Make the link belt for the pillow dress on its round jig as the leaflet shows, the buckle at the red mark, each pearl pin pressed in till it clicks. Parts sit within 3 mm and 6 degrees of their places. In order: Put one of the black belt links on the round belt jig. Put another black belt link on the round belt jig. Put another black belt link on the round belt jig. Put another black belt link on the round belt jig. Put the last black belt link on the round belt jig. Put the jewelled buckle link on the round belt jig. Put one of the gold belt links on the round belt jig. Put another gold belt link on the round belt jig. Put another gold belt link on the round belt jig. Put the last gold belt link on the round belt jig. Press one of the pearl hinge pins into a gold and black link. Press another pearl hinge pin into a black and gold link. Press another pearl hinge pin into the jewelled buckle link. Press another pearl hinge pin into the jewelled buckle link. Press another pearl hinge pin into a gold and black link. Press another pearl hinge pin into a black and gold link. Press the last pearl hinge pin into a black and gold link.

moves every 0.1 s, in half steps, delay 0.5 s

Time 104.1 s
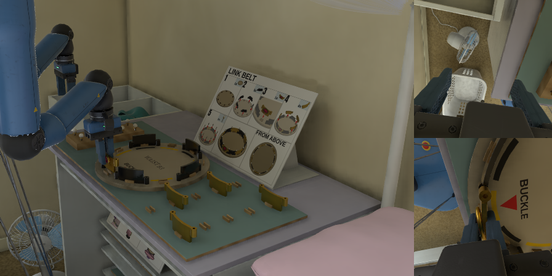C521 R427652596504600502582495557014e395607521 L369638713500600500557500418094e345602641

hold
hold
hold
hold
R500500500
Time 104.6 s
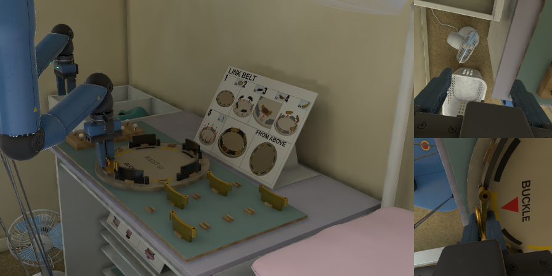C521 R427654596504600502582495557014e395607521 L369638713500600500557500418094e345602641

R500502500
R500504500
R499504498
R499504498
R499506498500500500500
R499510498
R500500500
hold
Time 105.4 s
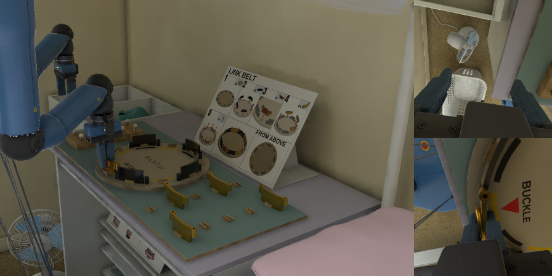C521 R427654596504600502582495557014e395607521 L369638713500600500557500418094e345602641

hold
hold
hold
hold
hold
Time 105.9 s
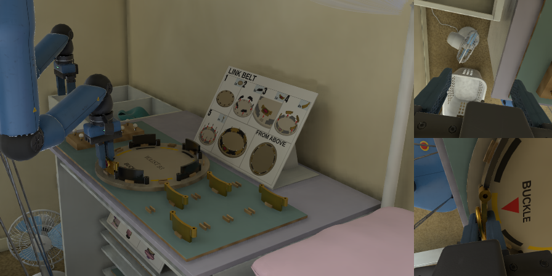C521 R427654596505600503582495557014e395607521 L369638713500600500557500418094e345602641

R499498498
hold
hold
R500500500
R500502500
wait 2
R500502500
R500504500
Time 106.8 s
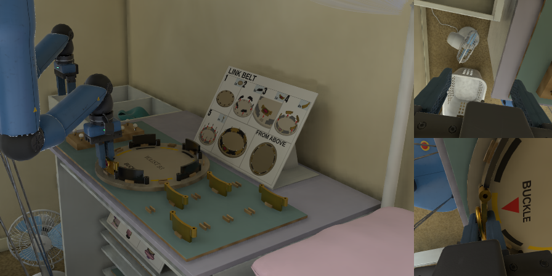C521 R427654596504600502582495557014e395607521 L369638713500600500557500418094e345602641

hold
R500506500
R502508499
R500500500
hold
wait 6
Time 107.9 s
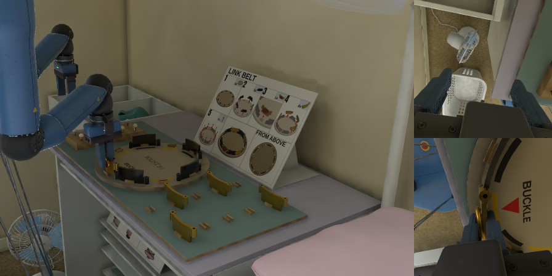C521 R427654596504600502582495557014e395607521 L369638713500600500557500418094e345602641

R502502499
hold
hold
R500500500
hold
R500502500
hold
R500502500
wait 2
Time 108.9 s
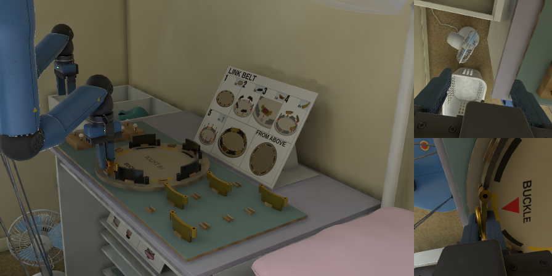C521 R427655596504600502582495557014e395607521 L369638713500600500557500418094e345602641

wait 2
R500500500
R500502500
R500504500
hold
R500502500
R500502500
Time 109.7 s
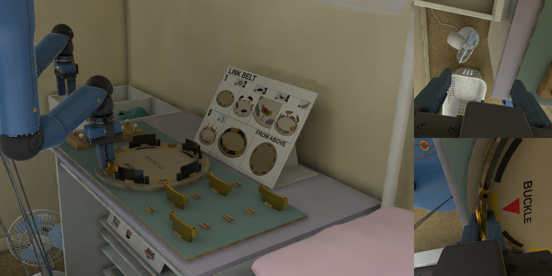C521 R427655596504600502582495557014e395607521 L369638713500600500557500418094e345602641

R500502500
R500502500
hold
hold
hold
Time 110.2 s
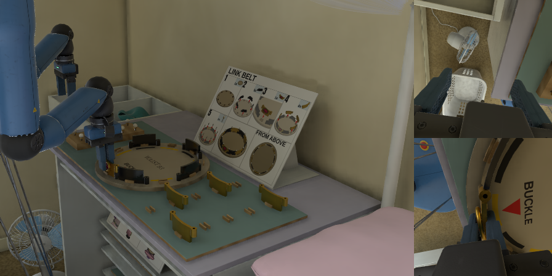C521 R427656596504600502582495557014e395607521 L369638713500600500557500418094e345602641

R500504500
hold
R500502500
hold
hold
R500500500
hold
hold
hold
R500500500500500500516
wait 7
R500490500
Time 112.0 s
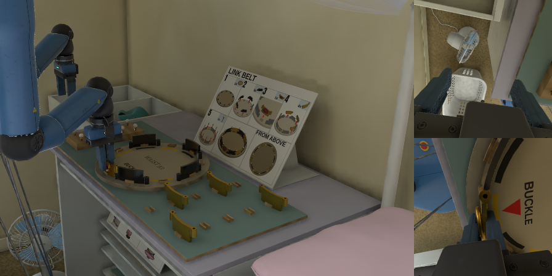C521 R427656596504600503582495556015e395607520 L369638713500600500557500418094e345602641

R500480500
R500470500
R502464499
R508468494
R520478486
R536484472
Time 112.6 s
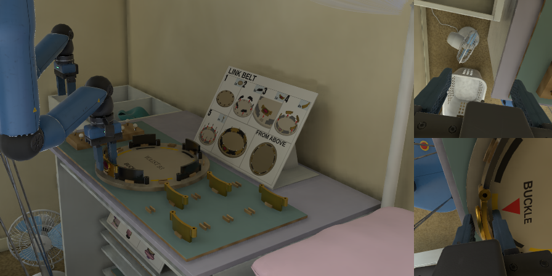C521 R427655596504600503582495557030e395607521 L369638713500600500557500418094e345602641

R552484459498500501500
R565492450
R572498446498500501500
R576500441
R577500440498500501500
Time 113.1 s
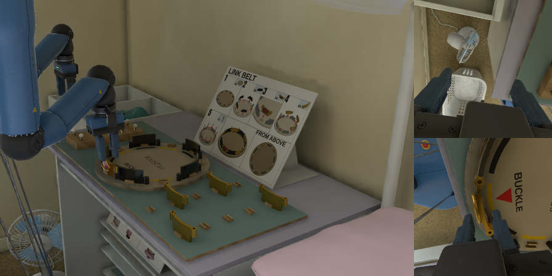C521 R430647593504600503582495557030e395607521 L369638713500600500557500418094e345602641

R579502441
R579502441497500500500
R577504440496500501500
R574508439
R568514445
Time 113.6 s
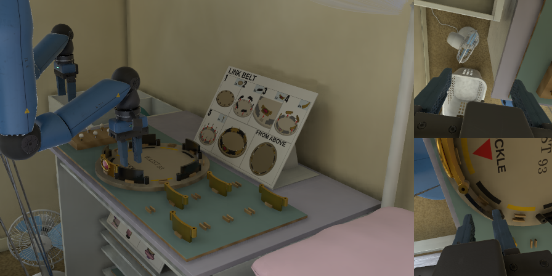C521 R449646579502600502582497557030e393607522 L369638713500600500557500418094e345602641

R561516454497500500500
R542514467
R526510481
R512508492
R503504497
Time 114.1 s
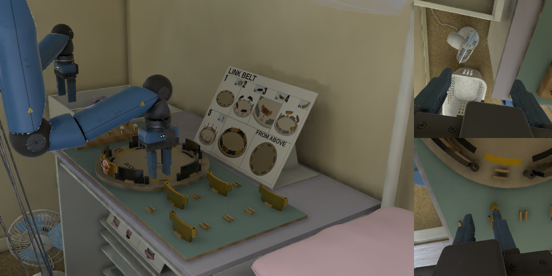C521 R470647563500600501582499557030e399607526 L369638713500600500557500418094e345602641

R500502500
hold
hold
hold
R500506500
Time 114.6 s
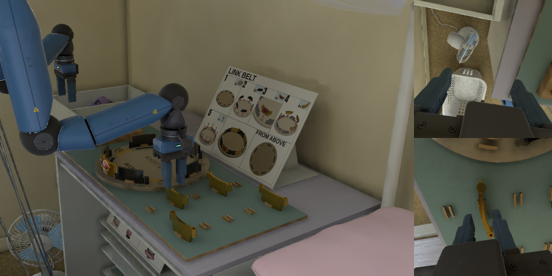C521 R478651556500600500582500557030e404606528 L369638713500600500557500418094e345602641

R499514498501500502500
R499522498
R499526498
R498526501
R498524501
R500518500
R500512500
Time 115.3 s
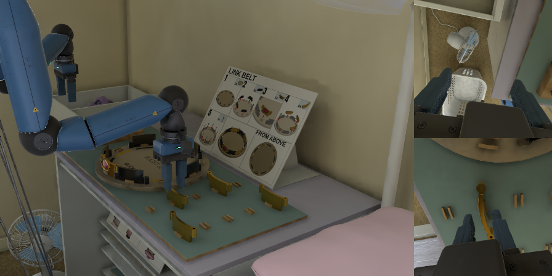C521 R478652556500600500582500557030e404606528 L369638713500600500557500418094e345602641

R500506500
hold
hold
R500500500500500500470
hold
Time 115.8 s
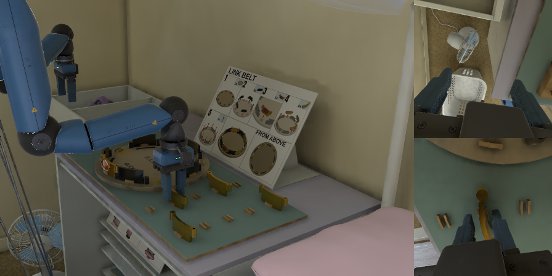C521 R478659556500600500582500557030e403606528 L369638713500600500557500418094e345602641

hold
hold
hold
hold
hold
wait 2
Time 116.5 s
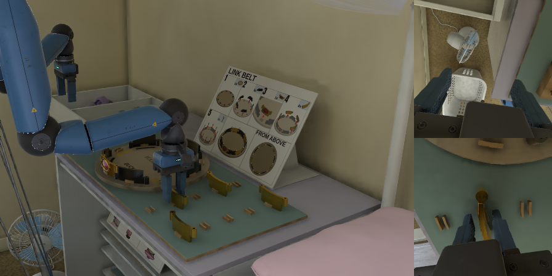C521 R478660556500600500582500557028e403606528 L369638713500600500557500418094e345602641

hold
R499490498
R499478498
R500468500
R500460500
R500458500
R500460500
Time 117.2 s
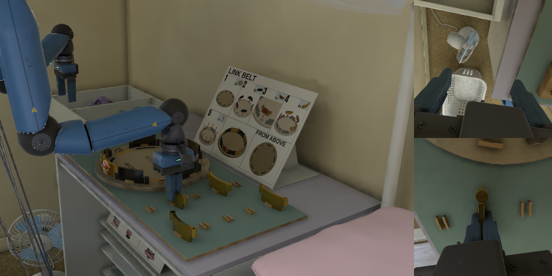C521 R478660556500600500582500557007e403606528 L369638713500600500557500418094e345602641

R497468505500506500500
R492476515498512501500
R484478527498520501500
R477480538500526500500
R467488551500528500500
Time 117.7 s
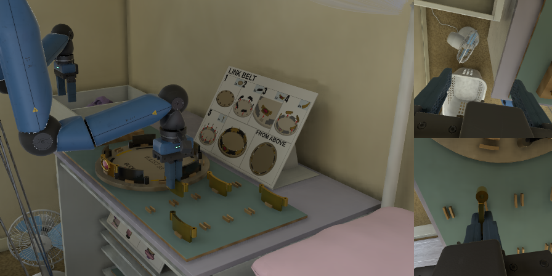C521 R478650556500600500582500557007e404606528 L369638713500600500557500418094e345602641

R461496565500530500500
R456500574501530502500
R452500580501530502500
R451500584503530500500
R452500585503530500500
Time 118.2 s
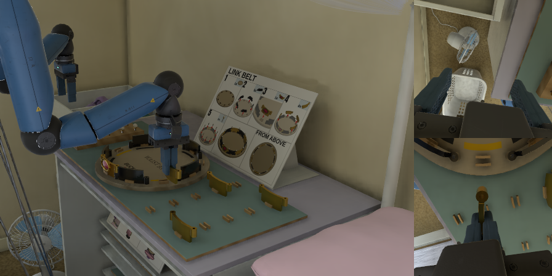C521 R474644563500600499591500542007e404606529 L369638713500600500557500418094e345602641

R452498585501530502500
R449498585500530500500
R449498585500530500500
R450500587501530502500
R452500585503530500500
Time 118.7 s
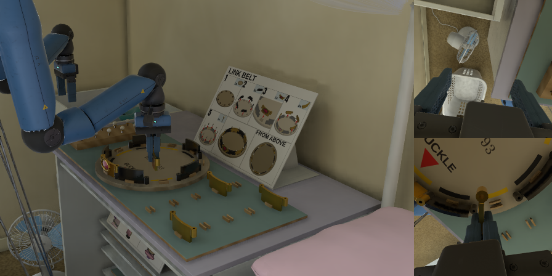C521 R461644585500600500599500514007e404606532 L369638713500600500557500418094e345602641

R451500584503530500500
R451500584501530502500
R452500583501530502500
R454500579501530502500
R460502571500530500500
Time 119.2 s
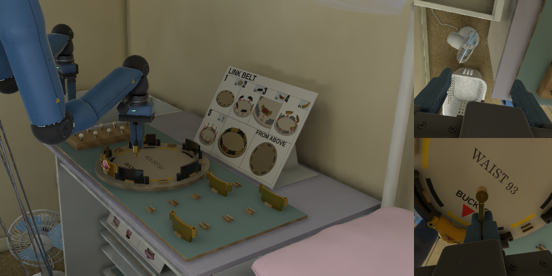C521 R447644608500600499599500485007e407605541 L369638713500600500557500418094e345602641

R468502558502530499500
R475502545503530500500
R483502530501522502500
R489504518500514500500
R495514507500508500500
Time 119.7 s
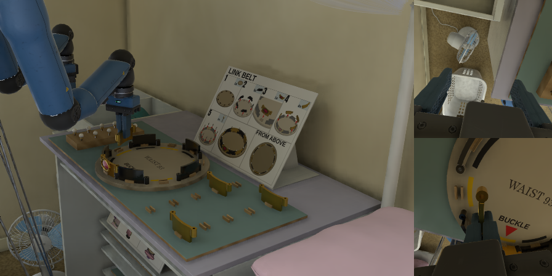C521 R434644630500600499590500457007e408601555 L369638713500600500557500418094e345602641

R498520501
R500520500
R500516500
hold
R502502499
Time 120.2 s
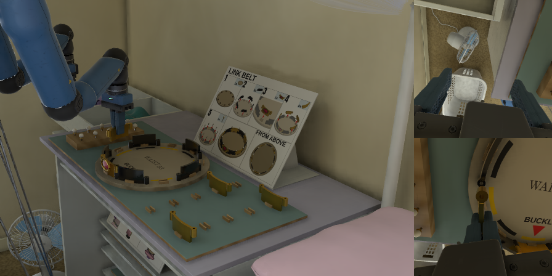C521 R428645640500600500579500439007e407597564 L369638713500600500557500418094e345602641

hold
hold
hold
R497500500
R497502500
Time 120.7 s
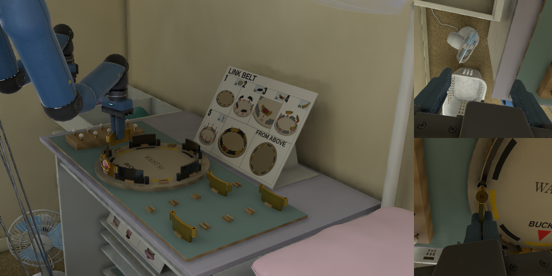C521 R428650640500600500579500439007e407597564 L369638713500600500557500418094e345602641

R500504500
R500506500
R500508500
R499508498
R499508498
R500508500
R500508500
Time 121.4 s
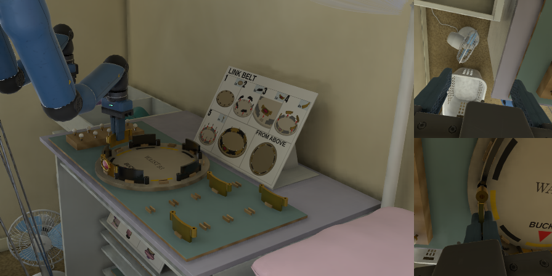C521 R428650640500600500579500439007e407598563 L369638713500600500557500418094e345602641

R500506500
R500504500
R500504500
hold
hold
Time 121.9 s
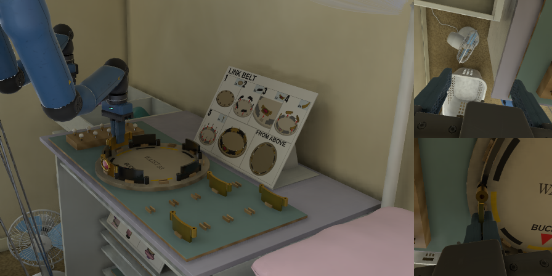C521 R428653640500600500579500439007e407598563 L369638713500600500557500418094e345602641

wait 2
R500502497
hold
R502502499
R502502499
R502504499
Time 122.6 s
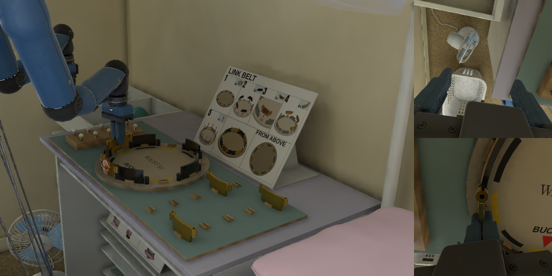C521 R428654640500600500579500439007e407598563 L369638713500600500557500418094e345602641

R500504500
R500504500
hold
R502502499
hold
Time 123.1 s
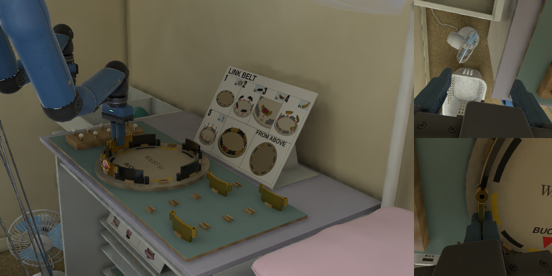C521 R428655640500600500579500439007e407598563 L369638713500600500557500418094e345602641

R500504497
hold
R500504500
hold
hold
R500504497
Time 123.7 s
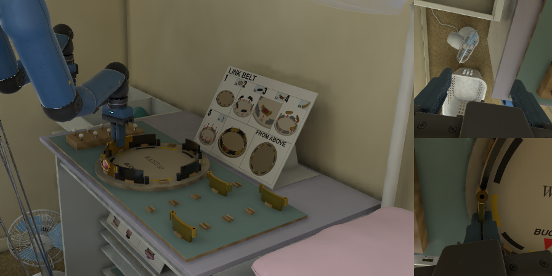C521 R428656640500600500579500439007e407598563 L369638713500600500557500418094e345602641

hold
R500502497
hold
hold
hold
hold
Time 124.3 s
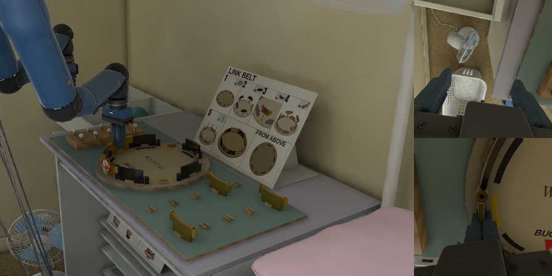C521 R428656640500600500579500439007e407598563 L369638713500600500557500418094e345602641

R499504498
hold
hold
R500502497
hold
hold
hold
R500502500500500500523
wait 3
R500500500
hold
hold
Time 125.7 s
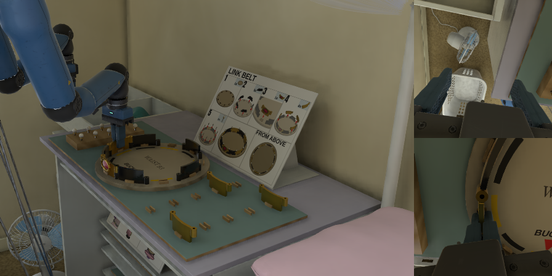C521 R428656640500600500579500439007e407598563 L369638713500600500557500418094e345602641

hold
R500490500
R500478500
R500466500
R499462498
R502468496500504500500
R505478488500510500500
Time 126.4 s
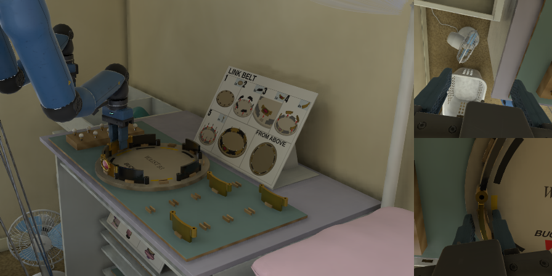C521 R428657640500600500579500439030e407598563 L369638713500600500557500418094e345602641

R509484477498520501500
R514484467498528501500
R521490456500530500500
R526496444500532500500
R530500433500534500500
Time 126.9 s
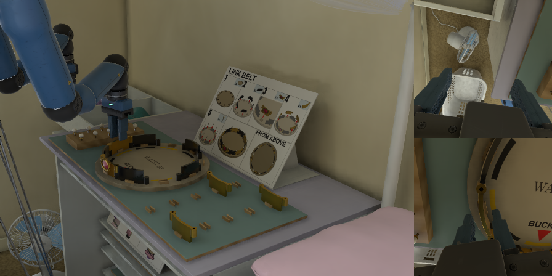C521 R429649639500600501579500438030e407598563 L369638713500600500557500418094e345602641

R535500421500534500500
R538502412499534498500
R541502410499534498500
R543500408500534500500
R540500408500534500500
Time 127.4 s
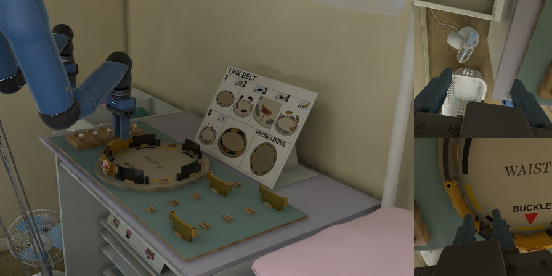C521 R433646629500600500561501421030e407601555 L369638714500600500557500418094e345602641

R540500408497534500500
R540500408497534500500
R542500407499534498500
R544500407499534498500
R544500407500534500500
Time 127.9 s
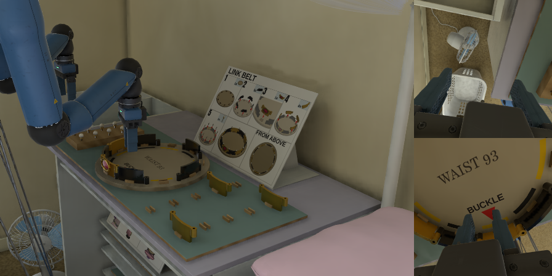C521 R444646605500600501532501405030e404605538 L369638713500600500557500418094e345602641

R543502408500532500500
R543500408497532500500
R543498406497534500500
R544498407499534498500
R544498407499534498500
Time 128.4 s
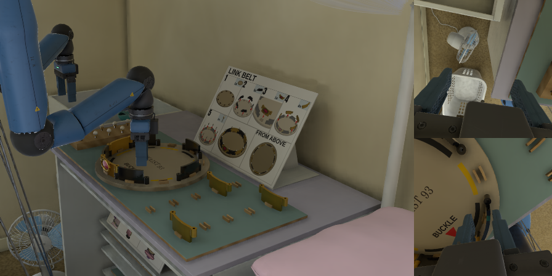C521 R455646580500600501499501400030e399607527 L369638713500600500557500418094e345602641

R544500407497534500500
R543500408497534500500
R541500413497534500500
R538502418499534498500
R534506429499534498500
